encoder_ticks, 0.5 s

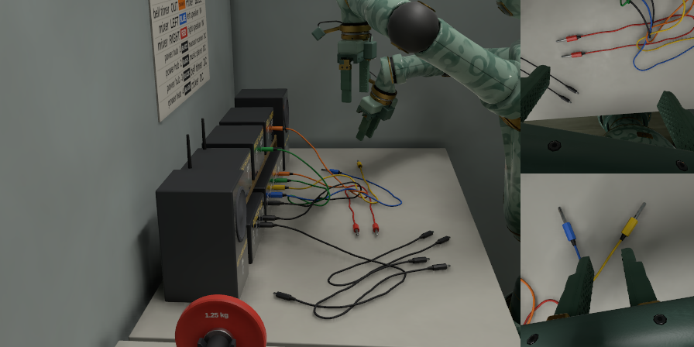R joints 99 29 -86 108 101 -118 136, 558 -125 114, 41 -14 -90, -34 -94 0, 30. L joints 147 43 -111 102 162 -116 93, 471 213 302, 0 0 -100, 0 -100 0, 110. Torso joints 229. Base. Camera -58 1758 622, 43 -85 -30, -90 -44 -4
3171,2383,1070,3277,3200,701,3596,30,3723,2534,787,3208,3886,731,3107,110,229,0,0,2048

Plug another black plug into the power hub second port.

3172,2383,1070,3277,3201,701,3596,30,3688,2616,832,3298,3822,737,2998,99,229,0,0,2048
